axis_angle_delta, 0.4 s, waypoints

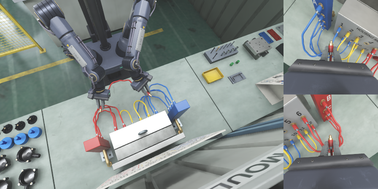R 484 -168 193, 43 -26 -87, -52 -86 0, 15. L 523 116 233, 45 24 -86, 46 -89 -1, 15. Base. Camera 819 -55 1019, -35 16 -92, 39 92 1

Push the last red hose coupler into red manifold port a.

right position: 8.5 -6.7 1.6; rotation: 0.00 0.00 1.00 24.6; gripper: 0.0
left position: 6.1 -12.3 -5.0; rotation: -0.02 0.03 -1.00 21.5; gripper: 0.0
base: 0.0 0.0 0.0
